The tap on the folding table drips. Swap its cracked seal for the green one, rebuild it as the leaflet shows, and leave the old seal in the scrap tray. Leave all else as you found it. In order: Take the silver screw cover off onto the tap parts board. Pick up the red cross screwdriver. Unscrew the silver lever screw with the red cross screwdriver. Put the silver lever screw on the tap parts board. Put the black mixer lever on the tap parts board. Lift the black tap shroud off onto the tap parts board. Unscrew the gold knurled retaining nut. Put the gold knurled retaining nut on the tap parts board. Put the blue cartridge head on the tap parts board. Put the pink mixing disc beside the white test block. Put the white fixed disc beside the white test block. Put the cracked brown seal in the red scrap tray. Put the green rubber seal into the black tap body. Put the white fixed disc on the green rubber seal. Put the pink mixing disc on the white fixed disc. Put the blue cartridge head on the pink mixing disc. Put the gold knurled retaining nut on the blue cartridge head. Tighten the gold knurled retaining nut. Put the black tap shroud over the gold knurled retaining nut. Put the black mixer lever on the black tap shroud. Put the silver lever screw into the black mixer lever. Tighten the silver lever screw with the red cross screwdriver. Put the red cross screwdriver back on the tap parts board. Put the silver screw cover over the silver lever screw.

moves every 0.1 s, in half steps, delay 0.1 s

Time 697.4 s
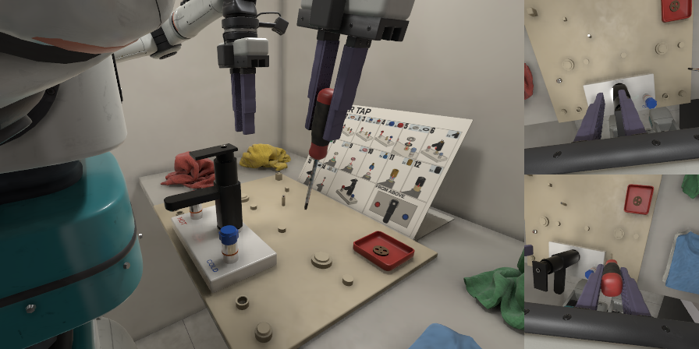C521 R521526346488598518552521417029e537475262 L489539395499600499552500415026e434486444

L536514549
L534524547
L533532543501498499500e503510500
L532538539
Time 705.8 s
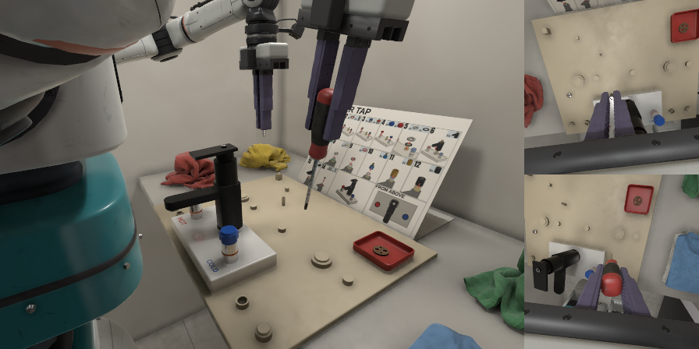C521 R521526346488598518552521417029e537475262 L498538407500600500554500416008e435488444

L466476455e492456494
L463482453e493468496
L463488453
L464490451
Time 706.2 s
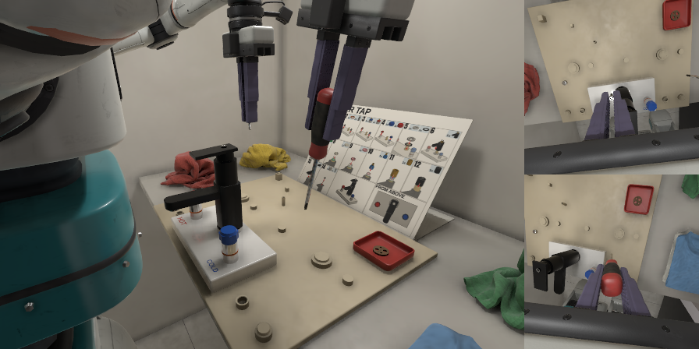C521 R521526346488598518552521417029e537475262 L490533397500600500554500416008e433480443

L463492450
L461494451
L466498458
L471504467
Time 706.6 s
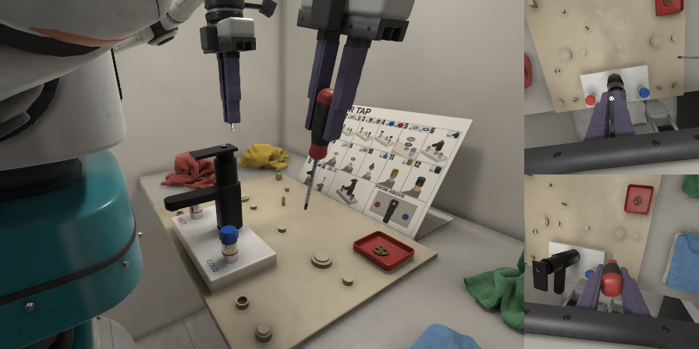C521 R521526346488598518552521417029e537475262 L482531386500600500553500415008e434478442

L481514480
L492522491
L499520499
L499514501
